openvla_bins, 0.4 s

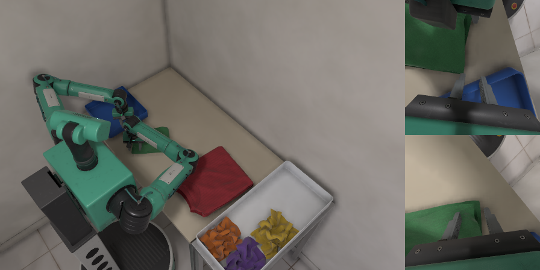R -379 73 1869, -10 62 78, -99 0 -13, 48. L -434 -54 1906, 1 68 73, -100 7 -5, 30. Base. Camera 1543, 0 -61 -79

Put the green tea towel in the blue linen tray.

128 118 114 128 127 129 119 128 128 128 128 128 128 71 128 128 128
